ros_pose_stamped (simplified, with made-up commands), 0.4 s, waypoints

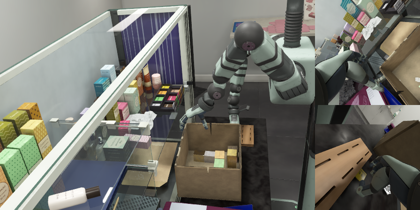R 283 -260 19, 0 0 -100, -7 100 0, 29, tips 13 10 91, 13 69 92, 5 36 63, -8 34 56. L 436 224 368, 1 1 -100, -100 -1 -1, 81, tips 13 10 103, 18 -89 104, 3 -89 105, -11 -90 102. Base. Camera 221 1354 1093, 27 -84 -46, -96 -25 -11
right_pose: {position: {x: 0.2827, y: -0.2603, z: 0.0190}, orientation: {x: 0.036, y: -0.999, z: 0.001, w: 0.001}}
right_gripper: {position: 0.0295}
right_thumb: {thumb_x: 0.0129, thumb_y: 0.0104, thumb_z: 0.0906}
right_index: {index_x: 0.0129, index_y: 0.0686, index_z: 0.0916}
right_middle: {middle_x: 0.0049, middle_y: 0.0363, middle_z: 0.0626}
right_ring: {ring_x: -0.0085, ring_y: 0.0339, ring_z: 0.0558}
left_pose: {position: {x: 0.4363, y: 0.2243, z: 0.3684}, orientation: {x: -0.710, y: 0.704, z: 0.000, w: 0.004}}
left_gripper: {position: 0.0806}
left_thumb: {thumb_x: 0.0126, thumb_y: 0.0103, thumb_z: 0.1033}
left_index: {index_x: 0.0178, index_y: -0.0890, index_z: 0.1043}
left_middle: {middle_x: 0.0034, middle_y: -0.0895, middle_z: 0.1053}
left_ring: {ring_x: -0.0106, ring_y: -0.0901, ring_z: 0.1021}
base: {forward: 0.0000, left: 0.0000, turn_left: 0.000}

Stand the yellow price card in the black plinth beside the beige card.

right_pose: {position: {x: 0.2814, y: -0.2610, z: -0.0040}, orientation: {x: 0.036, y: -0.999, z: 0.001, w: 0.001}}
right_thumb: {thumb_x: 0.0127, thumb_y: 0.0106, thumb_z: 0.0913}
right_index: {index_x: 0.0124, index_y: 0.0684, index_z: 0.0915}
right_middle: {middle_x: 0.0049, middle_y: 0.0363, middle_z: 0.0620}
right_ring: {ring_x: -0.0085, ring_y: 0.0339, ring_z: 0.0560}
left_pose: {position: {x: 0.4362, y: 0.2244, z: 0.3684}, orientation: {x: -0.710, y: 0.704, z: -0.001, w: 0.004}}
base: {forward: 0.0002, left: -0.0002, turn_left: 0.000}
